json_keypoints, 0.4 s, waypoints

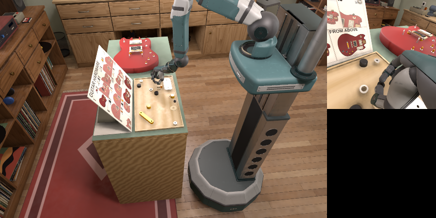R 505 -207 907, 39 23 -89, 50 -86 0, 3, tips 18 33 107, 18 58 108, 6 44 65. Base. Camera 498 804 1728, -3 -69 -72, -100 6 -2
{"arm": {"points": [458.5, -234.2, 1014.6, 499.1, -197.1, 907.4, 510.5, -216.5, 907.3], "thumb": [17.6, 33.2, 106.6], "index": [18.5, 57.7, 108.4], "middle": [6.1, 43.8, 65.0]}, "base": [0.0, 0.0, 0.000]}

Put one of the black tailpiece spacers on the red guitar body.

{"arm": {"points": [534.7, -371.3, 1029.9, 580.6, -341.6, 922.6, 588.3, -360.1, 922.6], "thumb": [17.7, 35.6, 105.1], "index": [19.3, 53.1, 106.1], "middle": [6.1, 43.9, 64.9]}}
